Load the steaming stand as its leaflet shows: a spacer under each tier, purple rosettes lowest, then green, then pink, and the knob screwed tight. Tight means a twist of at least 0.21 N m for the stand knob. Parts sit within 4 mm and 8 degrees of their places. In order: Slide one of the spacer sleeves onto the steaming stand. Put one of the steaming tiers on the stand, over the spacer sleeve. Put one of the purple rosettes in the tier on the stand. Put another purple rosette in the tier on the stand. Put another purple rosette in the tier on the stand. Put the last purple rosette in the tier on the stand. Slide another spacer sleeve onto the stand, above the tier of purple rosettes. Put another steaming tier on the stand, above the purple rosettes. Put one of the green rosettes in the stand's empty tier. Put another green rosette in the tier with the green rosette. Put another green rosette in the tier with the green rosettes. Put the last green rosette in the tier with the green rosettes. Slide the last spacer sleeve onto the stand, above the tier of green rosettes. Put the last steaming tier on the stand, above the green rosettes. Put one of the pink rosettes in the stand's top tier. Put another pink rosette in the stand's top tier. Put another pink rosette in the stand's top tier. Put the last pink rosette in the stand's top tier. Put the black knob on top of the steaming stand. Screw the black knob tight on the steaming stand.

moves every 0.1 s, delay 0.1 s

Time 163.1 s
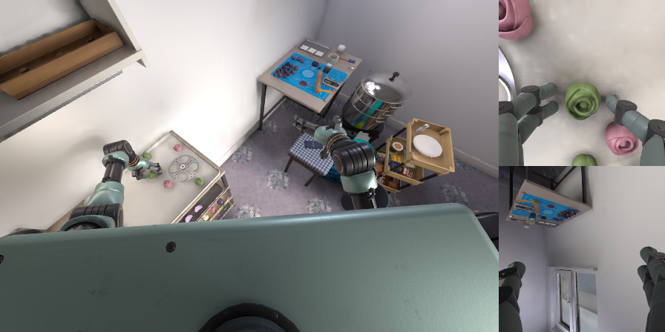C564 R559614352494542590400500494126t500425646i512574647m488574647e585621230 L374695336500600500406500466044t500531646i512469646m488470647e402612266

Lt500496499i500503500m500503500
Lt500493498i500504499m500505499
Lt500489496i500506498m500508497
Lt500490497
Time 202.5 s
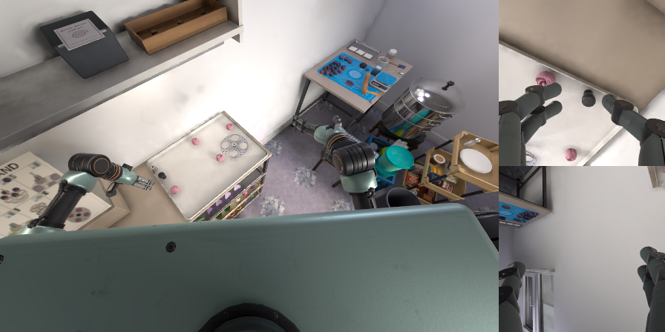C564 R559614353494542590400500494126t500425646i512574647m488574647e585621231 L385668318506599514407501537045t500532645i512469646m488470646e380601231

L485510545499484501500
L485510549499483501500
L485510547499484501500
L488508538499487501500
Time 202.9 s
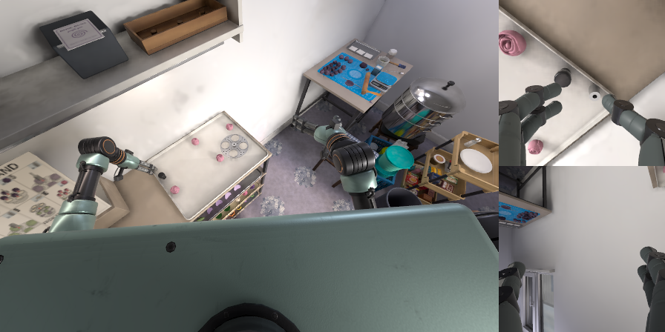C564 R559614352494542590400500494126t500425646i512574647m488574647e585621230 L378673337503599512401501516045t500532645i512469646m488470646e393610252

L491505526500490501500
L494502513
L498499504501498501500
L500498499
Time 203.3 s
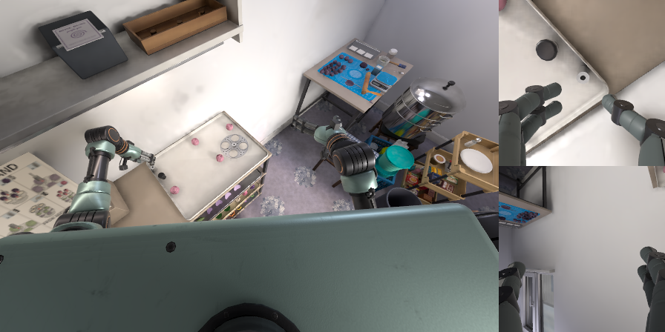C564 R559614352494542590400500494126t500425646i512574647m488574647e585621230 L376675344501599512400501507045t500532645i512469646m488470646e396610261

hold
L500501499t500496500i500504500m500504500
L501510500t500495500i500505500m500505500
L501520500
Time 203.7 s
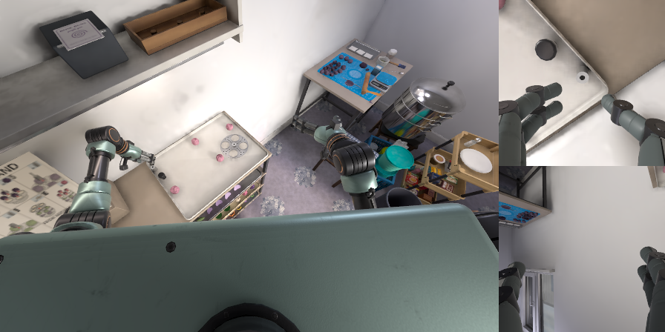C564 R559614352494542590400500494126t500425646i512574647m488574647e585621230 L376675345501599512400500507042t500530645i512471646m488471646e396610261

L501527499t500498500i500501500m500501500
L501527499t500495499i500504499m500504499
L501522499t500498500i500501500m500501500
L500516500t500495499i500504499m500504499
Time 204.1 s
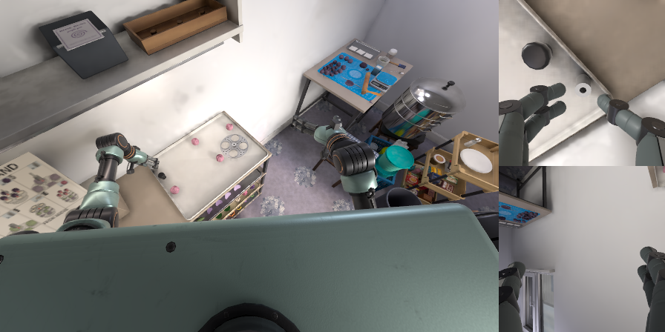C564 R559614352494542590400500494126t500425646i512574647m488574647e585621230 L376686345501599512400500507033t500525645i512475646m488475646e400611263

L500512500t500501501i500500501m500499501
L501510499
L501505499
hold
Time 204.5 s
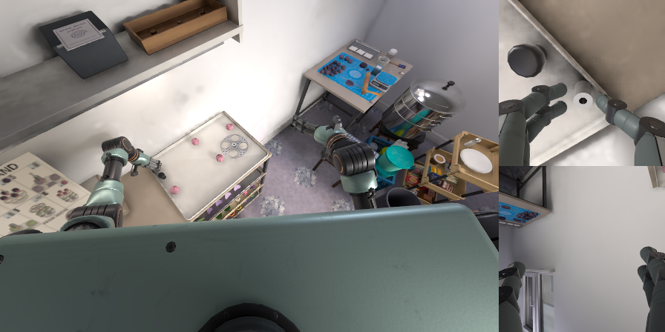C564 R559614352494542590400500494126t500425646i512574647m488574647e585621230 L376692345501599512400500507033t500525646i512475647m488475647e402612266

Lt500501500
hold
Lt500495500i500505500m500505500
Lt500489500i500512500m500512500
Lt500495499i500504499m500504499
Lt500489496i500509497m500509497
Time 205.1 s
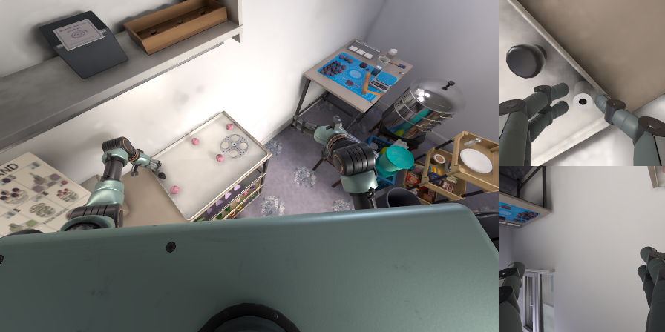C564 R559614352494542590400500494126t500425646i512574647m488574647e585621230 L376692345501599513400500507021t500520646i512481647m488481647e402612266

Lt500483493i500513495m500513495
Lt500483494i500513496m500513496
L500497499t500486495i500513496
L500489499t500490496i500512496m500507498
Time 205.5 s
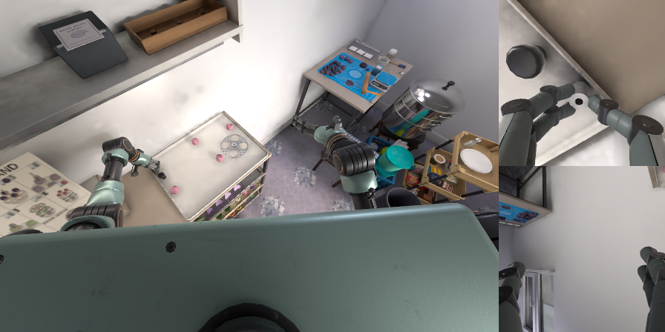C564 R559614352494542590400500494126t500425646i512574647m488574647e585621230 L376692345501599512400500507011t500514644i512484646m488487645e402612266

L501479498500499500500t500493497i500510497m500504499
L504469496
L507464491499499500500
L513461486500498500500t500491497i500511496m500506498
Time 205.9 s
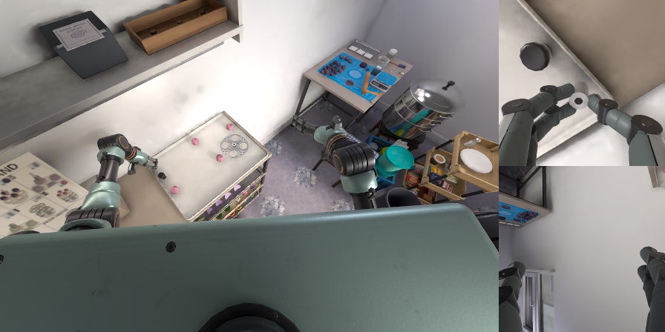C564 R559614352494542590400500494126t500425646i512574647m488574647e585621230 L377683344501599513400500506012t500514644i512484646m488487645e399612260

L519461480500496500500t500489496i500512496m500507498
L523462476500496500500t500488495i500513495m500508497
L523461475500496500500t500487494i500514495m500508497
L523463475499496499500t500486494i500515495m500509497
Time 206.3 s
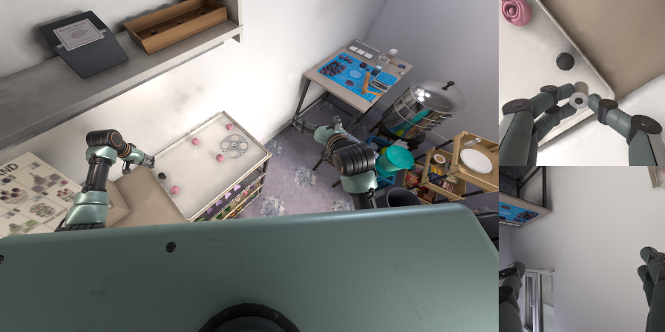C564 R559614352494542590400500494126t500425646i512574647m488574647e585621230 L384667336499599513400499501011t500514644i512484646m488487645e393611248

L522465476499496499500
L519471481500496499500
L513479486
L507488492
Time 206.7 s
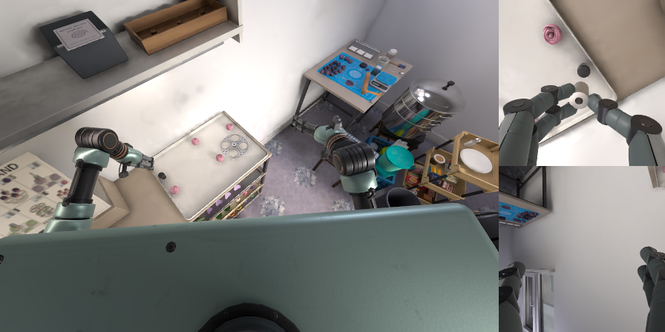C564 R559614352494542590400500494126t500425646i512574647m488574647e585621230 L392654328499599513400499495011t500514644i512484647m488488645e387607241

Lt500491497i500511496m500504499
hold
hold
Li500510496
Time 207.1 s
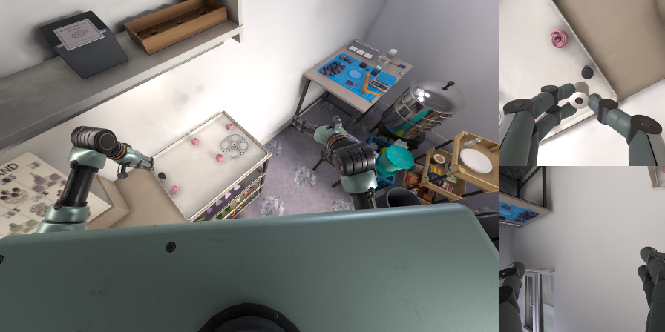C564 R559614352494542590400500494126t500425646i512574647m488574647e585621230 L393652326499599512400500495011t500514645i512484647m488487646e386607241

Lt500492497m500504498
B498500507
Li500509496 B496501518
Lm500503499 B492502532
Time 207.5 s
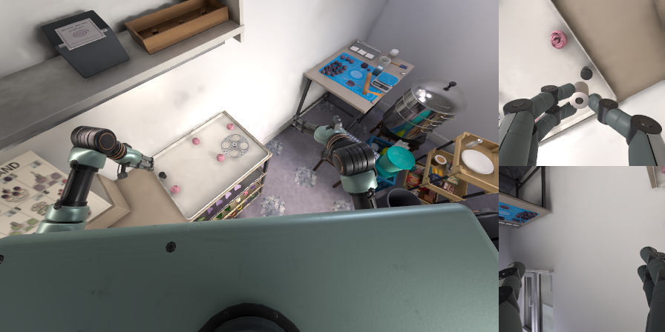C564 R559614352494542590400500494126t500425646i512574647m488574647e585621230 L393652326499599512400500495012t500515645i512485646m488487646e386607240

B489503545
B486503556
Lt500491496i500510496m500505498 B485504564
B482504574
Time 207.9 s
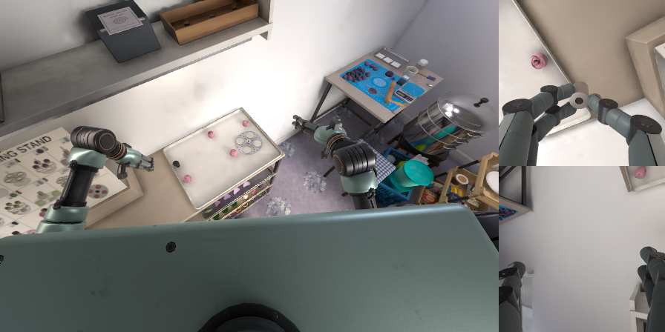C564 R559614352494542590400500494126t500425646i512574647m488574647e585621228 L393652326499599512400500495012t500515645i512484646m488487646e387607244

B481504577
Li500511496 B481504580
B481504581
Lt500490496 B481504578
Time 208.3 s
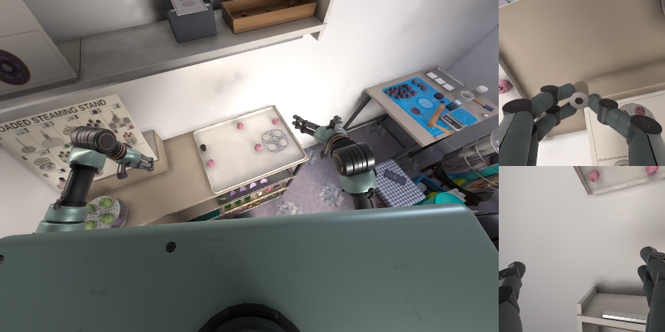C564 R559613352494542590400500494126t500425646i512574647m488574647e585621230 L393652326500599512400500495011t500514645i512484646m488487646e386607241

B482504574
B485504566
B487503557
B489503545
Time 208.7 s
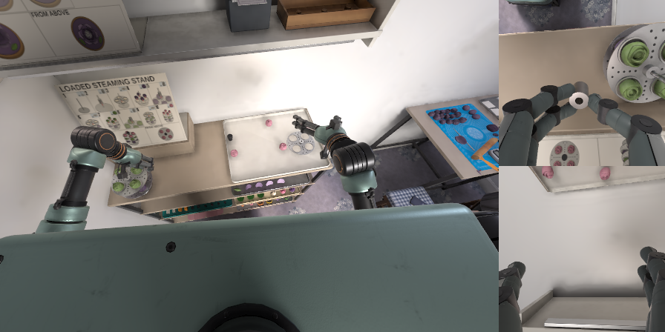C564 R559613353495542590400500494126t500425646i512574647m488574647e585621231 L393652327500599513400500495011t500514645i512484646m488487646e387607242

B492502532
B496501519
hold
hold
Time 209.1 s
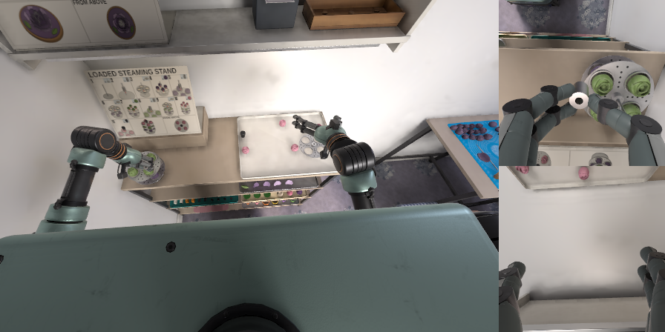C564 R559613353494542590400500494126t500425646i512574647m488574647e585621231 L393652327500599513400500495011t500514645i512484646m488487646e387607242

hold
hold
hold
hold
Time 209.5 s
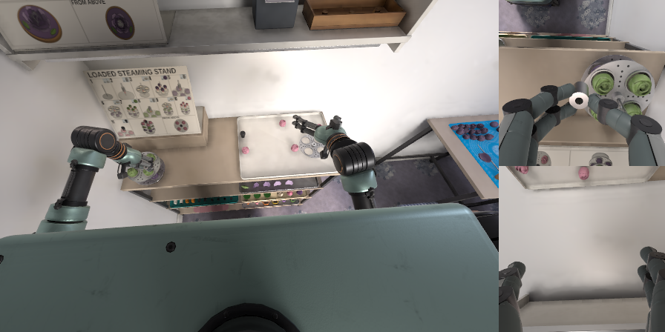C564 R559614352494542590400500494126t500425646i512574647m488574647e585621230 L393652326499599512400500495011t500514645i512484646m488487646e386607241

hold
hold
hold
L490496507500496500500
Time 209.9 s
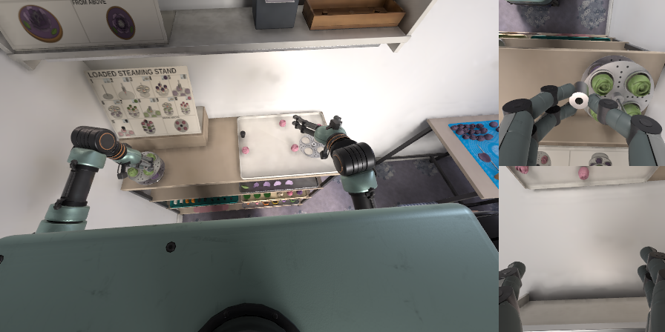C564 R559614352494542590400500494126t500425646i512574647m488574647e585621230 L393652327499599512400500495011t500514645i512484646m488487646e386607241

L477492514500491500500
L464488523500486500500
L459487526500483500500
L464487524500485500500
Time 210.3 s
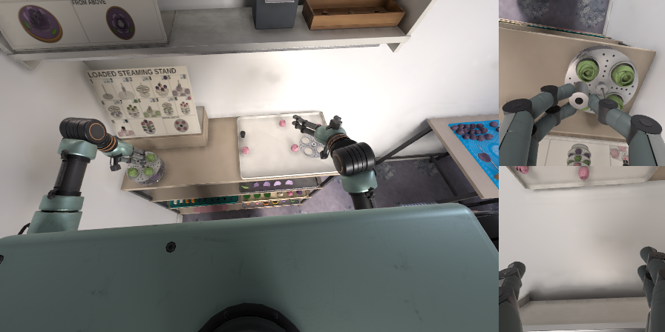C564 R559614352494542590400500494126t500425646i512574647m488574647e585621230 L380649335498599512403500478011t500514645i512484646m488487646e384604250

L474490517500489501500t500489495i500513495m500506498
L486494509501494501500t500487495i500514495m500507498
Lt500490496i500512496m500505498
hold
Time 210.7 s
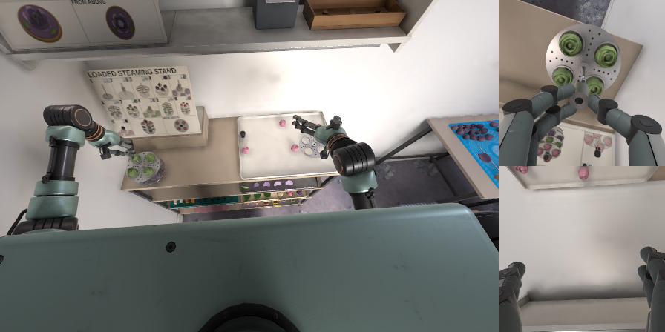C564 R559614352494542590400500494126t500425646i512574647m488574647e585621230 L373646340496599512405500468011t500514644i512484646m488487646e384602255

L501498498
L500499499500500500500t500491497i500511496m500504499
L498503500498500498500
L497508500496500495500
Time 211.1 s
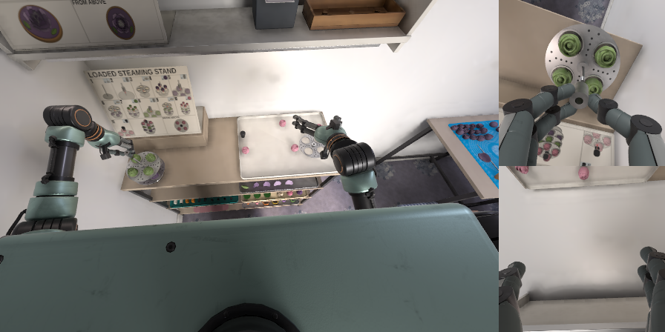C564 R559614352494542590400500494126t500425646i512574647m488574647e585621230 L373646340496599512405500468012t500514645i512484646m488487646e384602255

L498510500497501495500
L500510499498501497500t500492496i500510496
L500506499t500492497m500503499
hold
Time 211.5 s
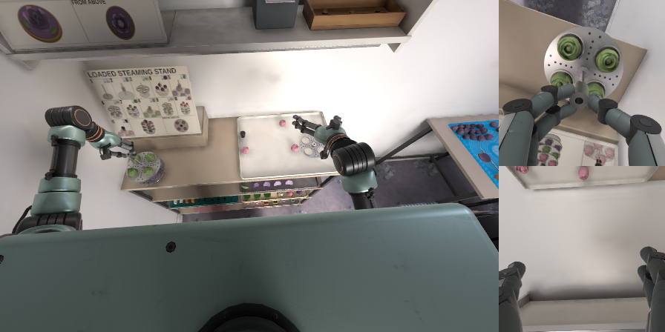C564 R559614352494542590400500494126t500425646i512574647m488574647e585621230 L372651340502600507405504468012t500514645i512484646m488487646e386603258

hold
hold
L501501499
L501503499
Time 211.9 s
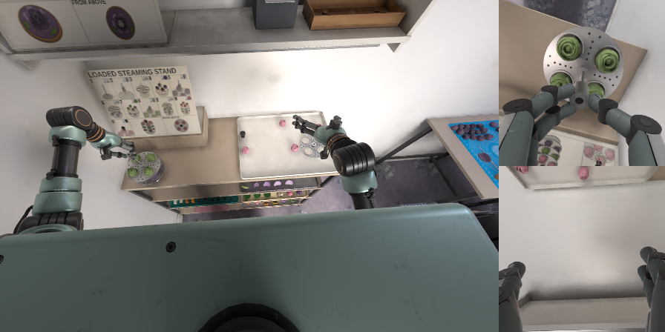C564 R559614352494542590400500494126t500425646i512574647m488574647e585621230 L372651340502600507405504468012t500515645i512485646m488487646e386603258

L501505498
L501505498
hold
L501500499
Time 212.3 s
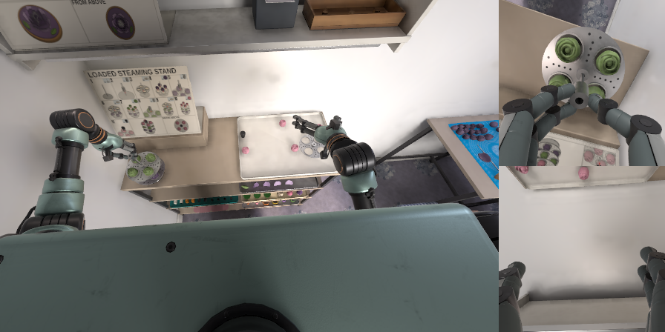C564 R559614352494542590400500494126t500425646i512574647m488574647e585621230 L372654340502600507405504469012t500515645i512485646m488487646e387604258

hold
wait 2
L501508499
L501518499
L501525499
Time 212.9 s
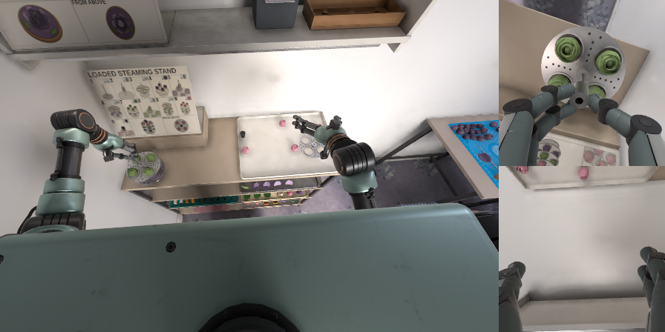C564 R559614352494542590400500494126t500425646i512574647m488574647e585621230 L372656340502600507405504468012t500515645i512485646m488487646e388605258

L501525499
L501520499
L500513499
L501506499
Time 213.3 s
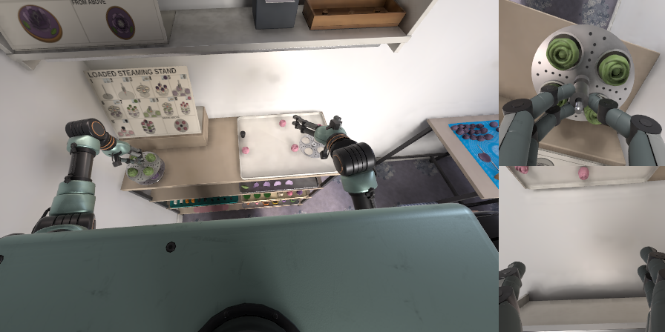C564 R559614352494542590400500494126t500425646i512574647m488574647e585621230 L372665340502600507405504469012t500515645i512485646m488487646e391607259

L501501499
hold
hold
Lt500496498i500505498m500502499
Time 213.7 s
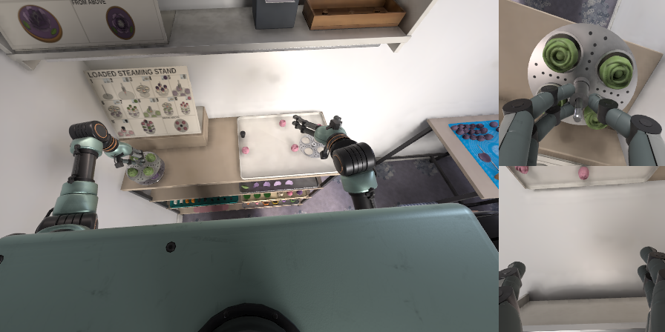C564 R559614352494542590400500494126t500425646i512574647m488574647e585621230 L372667340502600507405504469012t500515645i512485646m488487646e391607259

Lt500500499i500501500m500501500
Lt500502500i500499500m500498500
Lt500502500i500497500m500497500
Lt500503500i500496500m500495500
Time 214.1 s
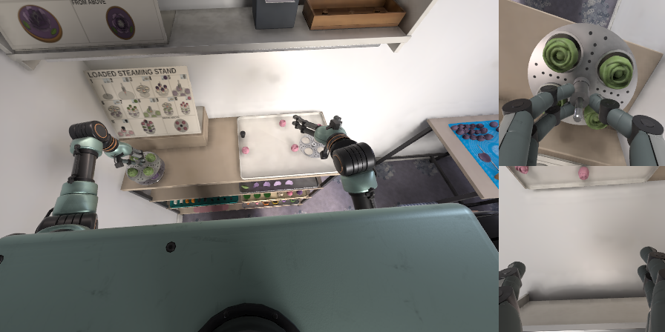C564 R559614352494542590400500494126t500425646i512574647m488574647e585621230 L372667340502600507405504468014t500516645i512484647m488487646e391607259

Lt500506500i500494500m500492500
Li500496500
hold
hold
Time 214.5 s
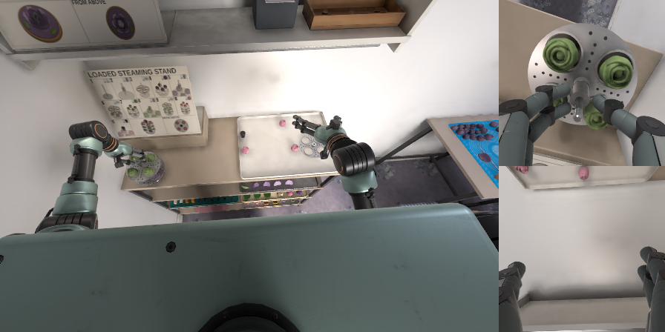C564 R559614352494542590400500494126t500425646i512574647m488574647e585621230 L372667340502600507405504468026t500522645i512478647m488480646e391607259

hold
L501493499
L501482499
L503471499500499500500
L507464501500497500500
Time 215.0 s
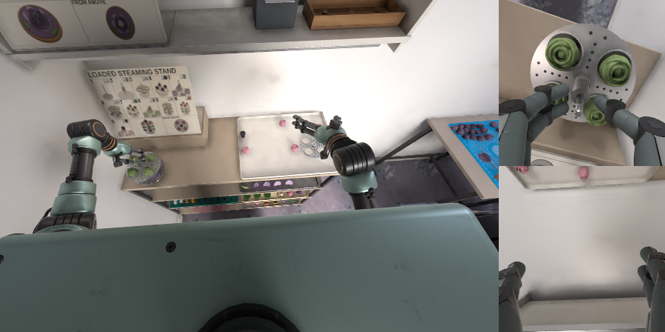C564 R559614352494542590400500494126t500425646i512574647m488574647e585621230 L372662340502600507405504468028t500523645i512478647m488478646e389606258

L518471505499493500500
L534488510498488500500
L547504514497484500500
L551514516497482500500
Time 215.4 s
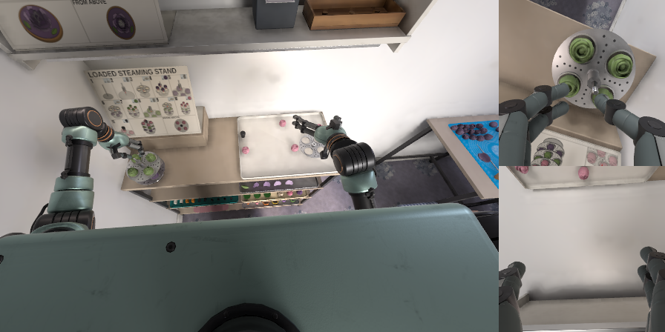C564 R559613352494542590400500494126t500425646i512574647m488574647e585621230 L382654343501600506410504457028t500523645i512478647m488478646e396609263

L551518516497481500500
L550519515497481500500
L547523514498482500500
L542530512498484500500
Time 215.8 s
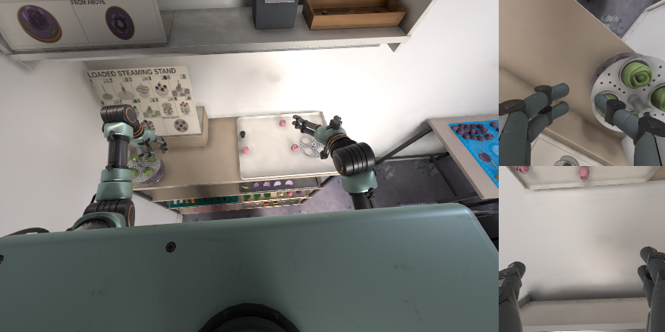C564 R559614352494542590400500494126t500425646i512574647m488574647e584621230 L399661349500600502422501437028t500523645i512478647m488478646e410614269

L531533508499489500500
L517531504500494500500
L506522501
L501510499
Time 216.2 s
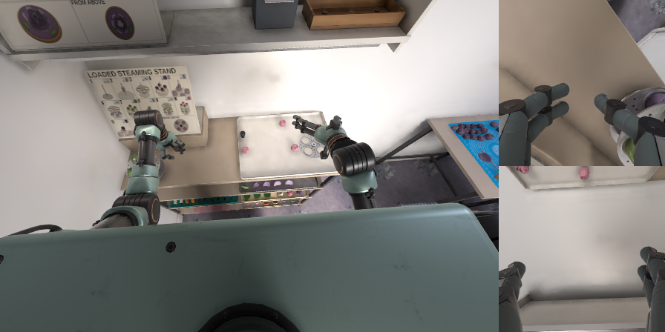C564 R559614352494542590400500494126t500425646i512574647m488574647e584621230 L413675353500600500434500425028t500523645i512478647m488478646e423616273

hold
L500499499500500500500
hold
hold
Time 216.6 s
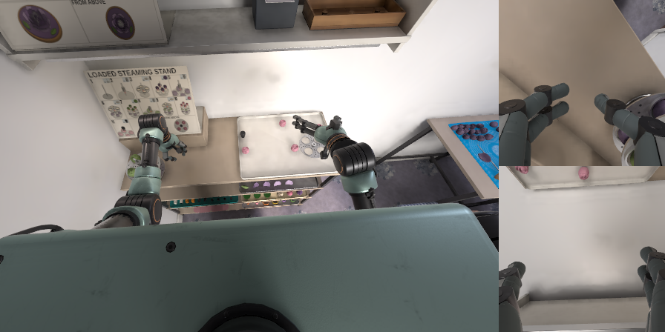C564 R559614352494542590400500494126t500425646i512574647m488574647e585621230 L413676353500600500434500425028t500523645i512478647m488478646e423616274

B501499497
B502494490
B505488478
B507481465
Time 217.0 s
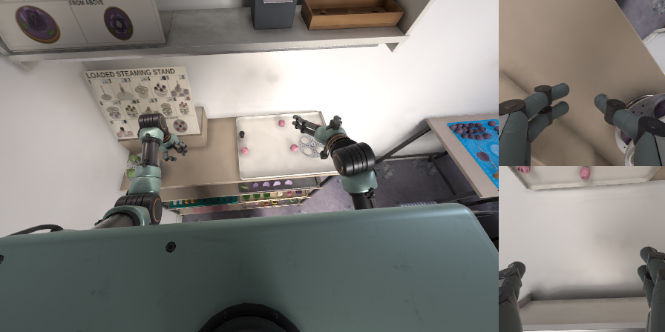C564 R559613352494542590400500494126t500425646i512574647m488574647e585621230 L413676353500600500434500425028t500523645i512478647m488478646e424616274

L504498500 B509475454
B511468444
B512464436
B513460429
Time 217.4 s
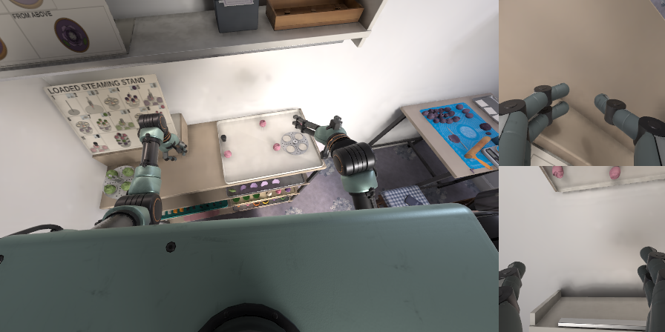C564 R560614352494542590400500494126t500425646i512574647m488574647e588621229 L413676353500600500434500425028t500523645i512478647m488478646e427616276

B514457423
B515455419
B514455418
B514455418
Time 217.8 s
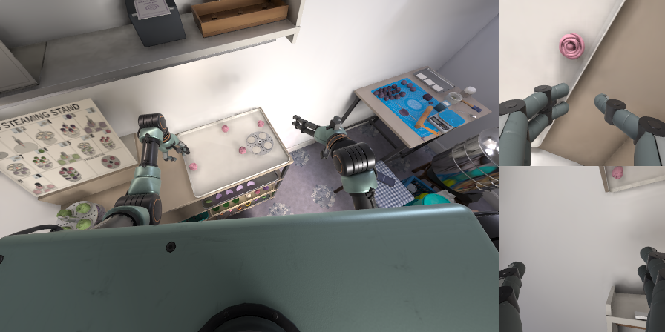C564 R559614352494542590400500494126t500425646i512574647m488574647e587621228 L413676352500600500434500425028t500523645i512478647m488478646e427616276

B514455419
B514457423
B512462431
B511466438
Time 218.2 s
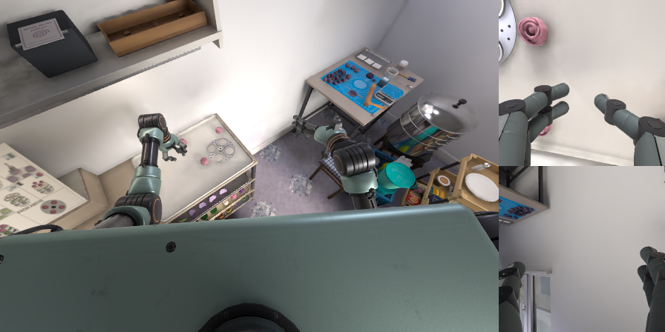C564 R559614352494542590400500494126t500425646i512574647m488574647e586621228 L413676352500600500434500425028t500523645i512478647m488478646e426616275

B510471447
B509476456
B507483468
B504489479
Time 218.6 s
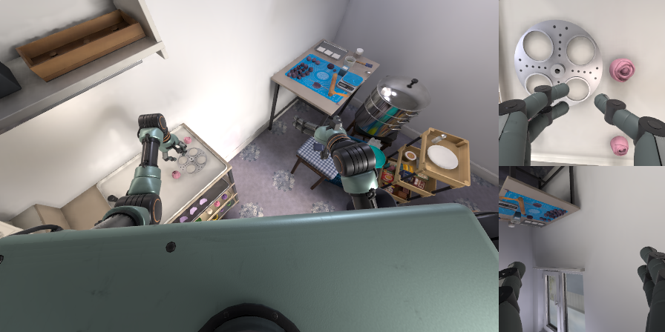C564 R559614352494542590400500494126t500425646i512574647m488574647e585621229 L412676352499600500434499425028t500523645i512478647m488478646e423616274

hold
hold
hold
hold
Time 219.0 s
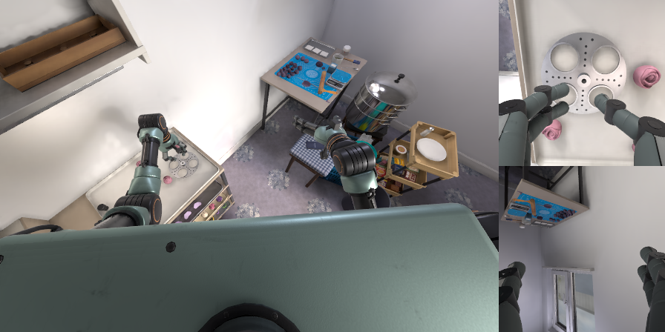C564 R559614352494542590400500494126t500425646i512574647m488574647e584621230 L413676352500600500434500425028t500523645i512478647m488478646e423616273

hold
hold
hold
hold
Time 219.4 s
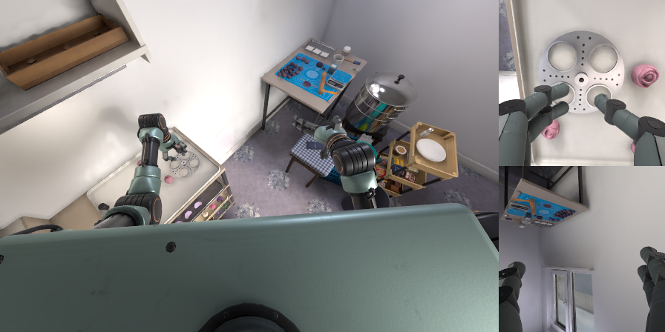C564 R559614352494542590400500494126t500425646i512574647m488574647e585621230 L413676353500600500434500425028t500523645i512478647m488478646e423616274

hold
L499501499
L500508499
L500517499
